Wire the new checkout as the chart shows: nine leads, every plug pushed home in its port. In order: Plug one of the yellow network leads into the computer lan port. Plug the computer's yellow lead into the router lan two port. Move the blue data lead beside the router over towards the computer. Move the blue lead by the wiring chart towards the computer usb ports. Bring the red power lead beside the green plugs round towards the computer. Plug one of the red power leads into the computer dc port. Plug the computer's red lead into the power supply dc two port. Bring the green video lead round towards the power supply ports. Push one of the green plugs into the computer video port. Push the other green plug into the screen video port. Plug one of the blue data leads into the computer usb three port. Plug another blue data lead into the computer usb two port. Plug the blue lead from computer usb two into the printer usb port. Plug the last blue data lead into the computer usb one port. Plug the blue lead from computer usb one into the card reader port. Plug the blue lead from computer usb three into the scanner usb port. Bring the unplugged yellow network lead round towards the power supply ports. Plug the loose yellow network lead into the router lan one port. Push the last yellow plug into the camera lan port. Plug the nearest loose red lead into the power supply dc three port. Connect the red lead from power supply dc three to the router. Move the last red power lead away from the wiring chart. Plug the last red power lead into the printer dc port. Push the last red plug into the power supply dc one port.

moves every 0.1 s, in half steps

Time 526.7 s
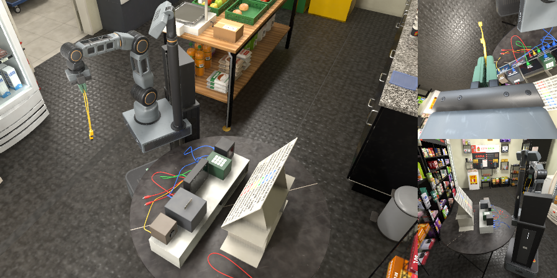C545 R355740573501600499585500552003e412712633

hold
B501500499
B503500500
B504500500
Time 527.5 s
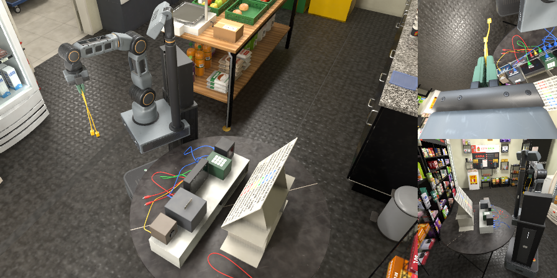C545 R353740572500600499585500552003e409712632

B508500501
B509500501
B509500501
B509500501
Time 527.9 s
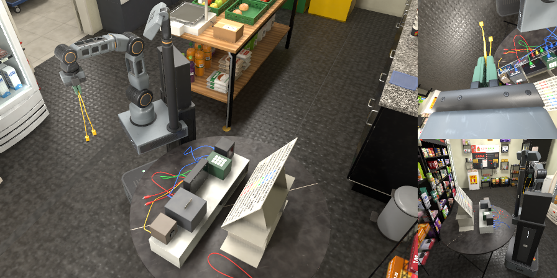C545 R350740569500600499585500553003e406712630

B510500501
B511500501
B511500501
B510500501
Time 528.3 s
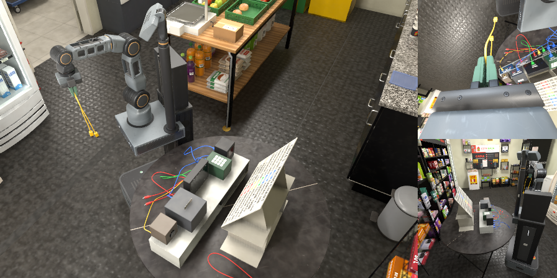C545 R346740567500600499585500553003e402712627

B510500501
B510500501
B510500501
B510500501
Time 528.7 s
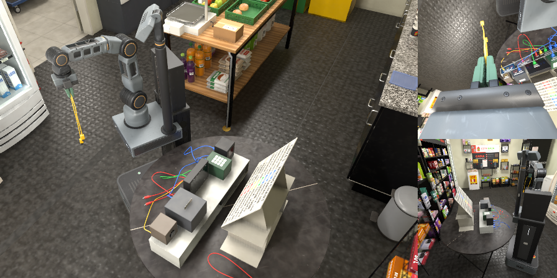C545 R342740564500600499585500553003e398712625

B509500501
B509500501
B508500501
B508500501
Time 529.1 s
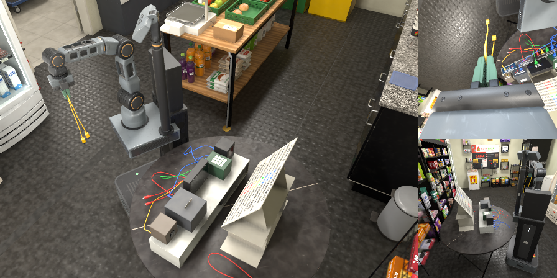C545 R339740562500600499585500553003e395712623

B507500500
B506500500
B505500500
B504500501
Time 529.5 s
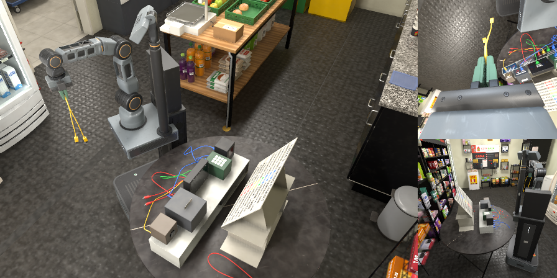C545 R337740561500600499585500553003e392712621

B503500501
hold
hold
hold
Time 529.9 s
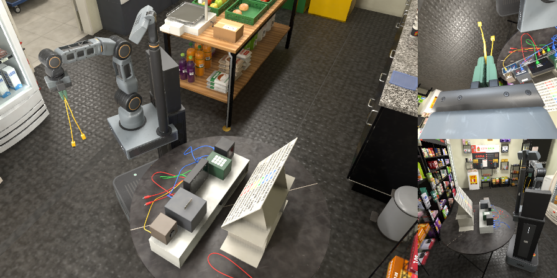C545 R337740560500600499584500554003e392712621

B501500500
hold
hold
B502500500
